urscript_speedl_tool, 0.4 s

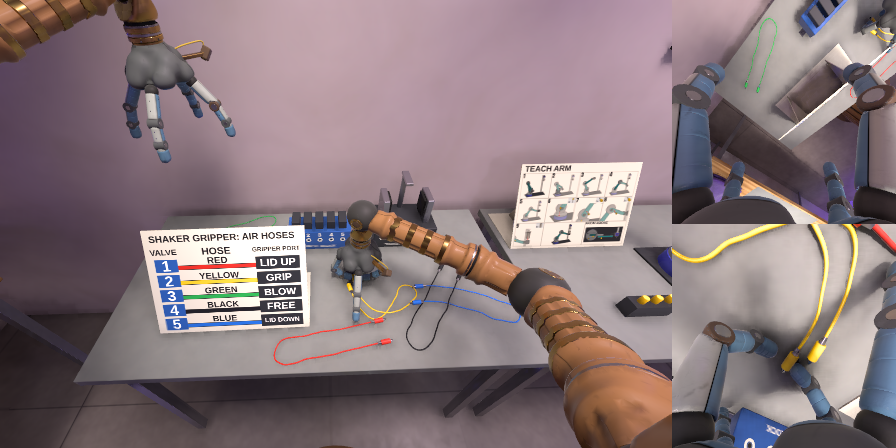R 70 778 543, 0 100 0, -100 0 8, 31, tips 0 -25 163, 146 0 158, 0 26 163, -146 0 157. L -361 306 632, 0 100 0, 100 0 4, 195, tips 0 110 179, 110 0 179, 0 -110 179, -110 0 179. Base. Camera 782, 0 70 72, 100 0 0

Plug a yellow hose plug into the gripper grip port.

speedl(in_tool([0.002, -0.033, 0.004, 0.00, 0.00, -0.14]), a=5) # right
rq_move(224) # right
set_thumb([0.000, 0.010, -0.004]) # right
set_index([-0.006, 0.000, 0.005]) # right
set_middle([0.000, -0.007, -0.005]) # right
set_ring([0.008, 0.000, 0.007]) # right
speedl(in_tool([0.000, 0.000, 0.000, 0.00, 0.00, 0.00]), a=5) # left
rq_move(0) # left
set_thumb([0.000, 0.000, 0.000]) # left
set_index([0.000, 0.000, 0.000]) # left
set_middle([0.000, 0.000, 0.000]) # left
set_ring([0.000, 0.000, 0.000]) # left
set_base([0.000, 0.000, 0.000])
